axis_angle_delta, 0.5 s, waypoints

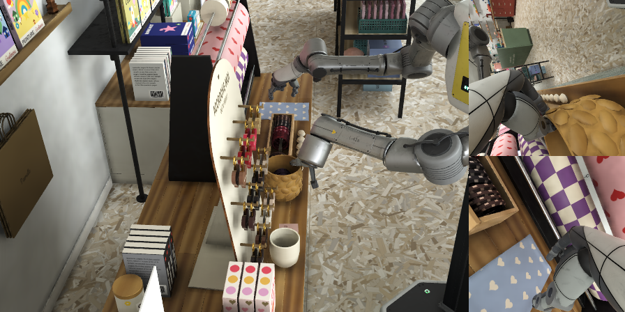R 131 -792 69, -20 -31 -93, 84 -54 0, 44, tips 12 10 134, 16 92 136, 7 47 80, -11 44 71. L 406 -418 93, 12 -81 -58, 98 2 17, 0, tips 17 -39 134, 18 -55 135, 7 -49 68, -12 -47 60. Camera 1417 676 1140, -48 -67 -56, -79 61 -6

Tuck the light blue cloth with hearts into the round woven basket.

right position: -0.1 0.0 -4.6; rotation: -0.92 -0.24 0.31 0.1; gripper: 5.2; thumb: -0.1 -0.6 0.0; index: 0.0 0.5 -0.1; middle: 0.0 0.0 -0.1; ring: 0.0 0.0 0.0
left position: 0.0 0.0 0.0; rotation: -0.20 -0.98 -0.03 0.1; gripper: 0.1; thumb: 0.0 -1.3 -0.4; index: 0.1 0.9 -0.3; middle: 0.0 0.0 0.0; ring: 0.0 0.0 0.0
